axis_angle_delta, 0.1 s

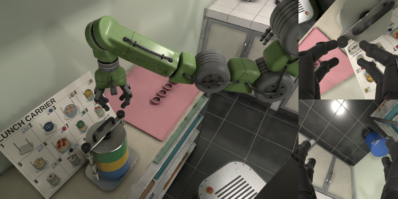R 409 -397 201, 0 0 -100, 42 91 0, 126, tips 18 -74 147, 18 74 147, -18 74 147, -18 -74 147. L 356 584 306, 0 1 -100, 33 95 1, 36, tips 19 26 147, 18 -26 147, -18 -26 146, -18 26 146. Base. Camera -148 760 859, 59 -37 -72, -53 -85 0

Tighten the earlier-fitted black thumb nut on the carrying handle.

right position: 0.0 0.0 0.0; index: 0.0 0.0 0.0; middle: 0.0 0.0 0.0; ring: 0.0 0.0 0.0
left position: 0.5 -1.1 -0.4; rotation: 0.00 0.01 -1.00 9.0; gripper: 3.6; thumb: 0.0 0.0 0.0; index: 0.0 0.0 0.0; middle: 0.0 0.0 0.0; ring: 0.0 0.0 0.0
base: 0.0 0.0 0.0
